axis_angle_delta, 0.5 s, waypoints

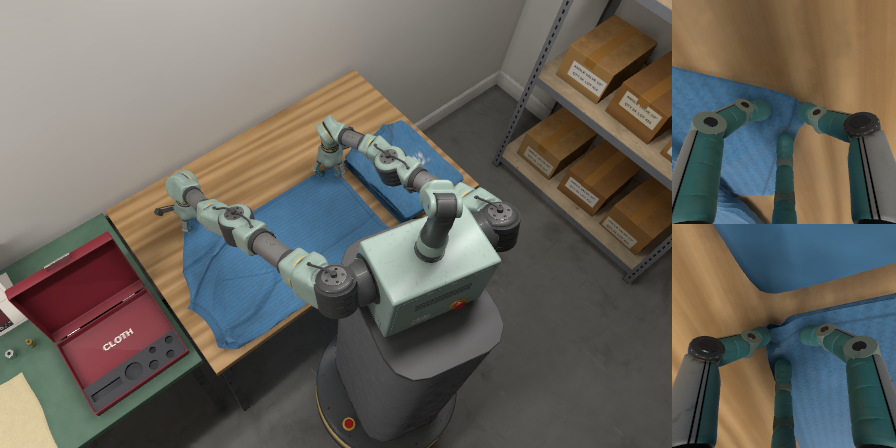R 639 -29 816, 4 -2 -100, -86 50 -5, 33, tips 0 -23 147, 22 12 146, -23 12 147. L 632 474 817, 10 5 -99, 88 45 11, 32, tips 0 23 147, 21 -11 147, -21 -11 147. Base. Camera -412 448 2445, 45 -22 -87, -40 -92 2

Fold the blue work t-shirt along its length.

right position: -0.1 0.0 -0.4; rotation: -0.98 0.19 0.10 0.3; gripper: 1.8; thumb: 0.0 1.0 0.0; index: -0.5 -0.3 0.0; middle: 0.6 -0.3 0.0
left position: -0.2 0.1 -0.5; rotation: 0.29 0.38 0.88 0.2; gripper: 1.4; thumb: 0.0 -1.0 0.0; index: -0.8 0.3 0.0; middle: 0.8 0.3 0.0
base: 0.0 0.0 0.0
